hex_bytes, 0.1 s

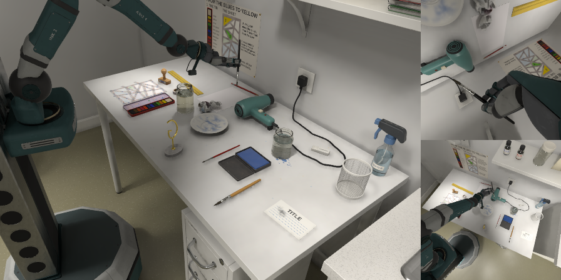R 102 476 1171, 99 6 -16, 11 50 86, 3, tips 16 37 124, 25 54 126, 6 55 125. Base. Camera 717, 0 58 81, 100 -1 0

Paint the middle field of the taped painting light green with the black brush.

7B489C6FC7A27C17D4FFF800800800800800800800800800800800800
